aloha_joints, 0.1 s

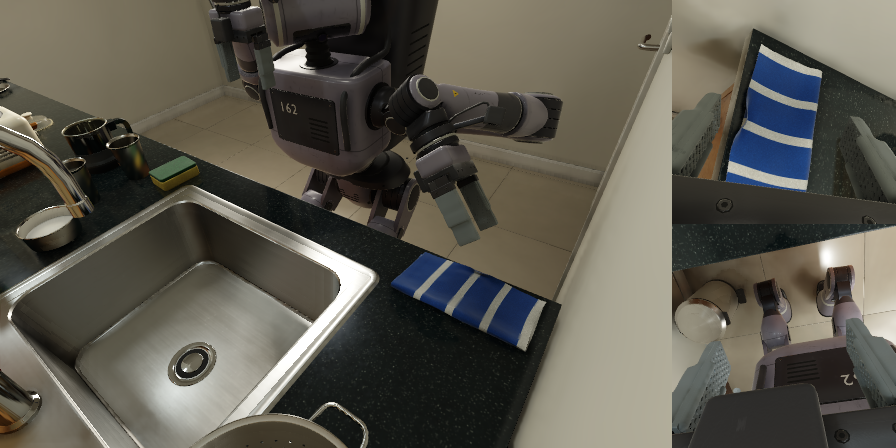R joints 157 -15 -123 48 -12 107 -126, 336 57 1135, 0 0 -100, 0 -100 0, 94. L joints -22 101 48 111 59 -108 -66, 390 559 1006, 29 68 -68, 91 2 41, 94. Torso joints 207. Camera 830 678 1378, -58 -51 -64, -60 79 -9
[-0.391, 1.755, 0.838, 1.943, 1.030, -1.892, -1.144, 1.00, 2.733, -0.260, -2.150, 0.838, -0.214, 1.859, -2.204, 1.00, 0.207]

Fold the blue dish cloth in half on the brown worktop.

[-0.372, 1.967, 0.807, 1.784, 1.223, -1.943, -1.222, 1.00, 2.734, -0.257, -2.150, 0.847, -0.214, 1.852, -2.203, 1.00, 0.208]
